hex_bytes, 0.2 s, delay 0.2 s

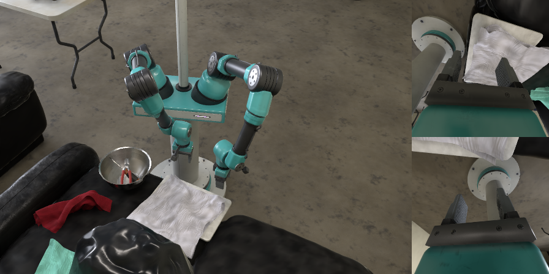R -97 1418 1350, 0 100 0, -98 0 21, 60. L 98 1378 1171, -1 100 -1, -40 -1 -92, 70. Camera 2057, 1 69 73, 100 -1 0

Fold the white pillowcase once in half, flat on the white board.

7FB7FD7FC7FF8027E2648801800800800800800421
